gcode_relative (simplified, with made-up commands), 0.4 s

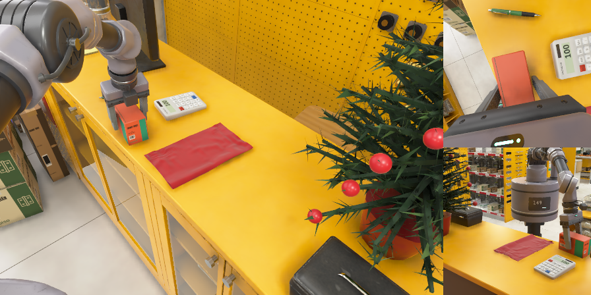R 708 34 1024, 17 12 -98, 58 -82 0, 74. Camera 8 -246 1580, 74 1 -68, 5 -100 4

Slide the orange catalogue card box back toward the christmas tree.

G91 G1 X0.2 Y-0.2 Z-1.2 A0.3 B0.0 C0.0 S66.2
